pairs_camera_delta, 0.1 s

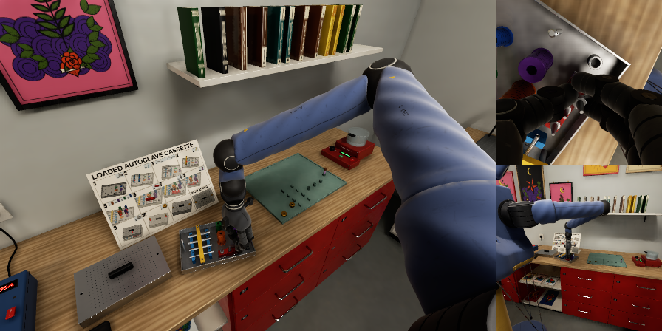R -36 271 812, 4 83 56, 72 37 -59, 0, tips 0 -13 176, 15 1 175, -15 13 178. Base. Camera 754, 0 -81 -59

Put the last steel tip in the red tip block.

position x=-1 y=+0 z=+2 rotation rx=-1.8 ry=+0.3 rz=-0.4 thumb thumb_x=+0 thumb_y=+10 thumb_z=-4 index index_x=+0 index_y=-1 index_z=+0 middle middle_x=+0 middle_y=-15 middle_z=-7 | base forward=+0 left=+0 turn_left=+0.0
